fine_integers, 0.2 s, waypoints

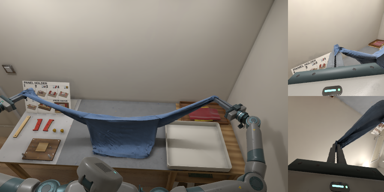R 705 -619 477, 83 54 -14, -55 84 0, 6. L 684 639 474, 86 -49 -13, -49 -87 0, 3. Base. Camera -176 -174 1349, 71 3 -70, 6 -100 2
70518,-61919,47676,-4926,16625,4278,641,68418,63916,47449,20734,-5437,18105,288,0,0,0

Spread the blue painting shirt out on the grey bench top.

73365,-62027,45050,-4854,16619,4214,613,71052,64019,45024,20764,-5380,18138,151,7,-15,-1
